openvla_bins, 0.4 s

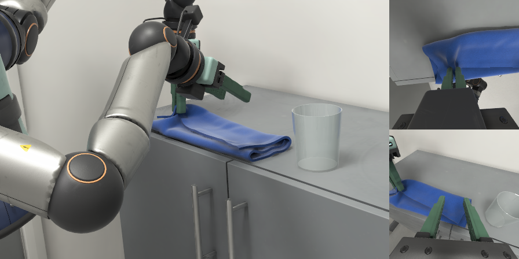R 64 -60 1046, 54 26 80, 80 13 -58, 40. L -32 -46 1238, -2 97 23, 60 19 -78, 5. Camera 1165, -7 -95 -29

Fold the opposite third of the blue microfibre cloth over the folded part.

128 128 128 128 128 128 127 129 125 127 128 128 128 0
